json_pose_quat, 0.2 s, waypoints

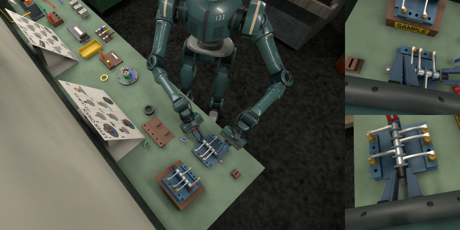R 612 116 48, 32 58 -75, 87 -49 0, 17. L 672 225 94, 67 -38 -64, -50 -87 0, 3. Base. Camera 977 170 1062, -39 -20 -90, -32 94 -7
{"right": {"position": [0.612, 0.116, 0.048], "rotation": [0.181, -0.806, -0.473, -0.306], "gripper": 0.017}, "left": {"position": [0.672, 0.225, 0.094], "rotation": [0.108, 0.875, -0.233, 0.409], "gripper": 0.003}, "base": [0.000, 0.000, 0.000]}

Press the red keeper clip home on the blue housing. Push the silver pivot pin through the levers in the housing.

{"right": {"position": [0.613, 0.119, 0.048], "rotation": [0.182, -0.805, -0.472, -0.309], "gripper": 0.000}, "left": {"position": [0.672, 0.225, 0.088], "gripper": 0.000}}
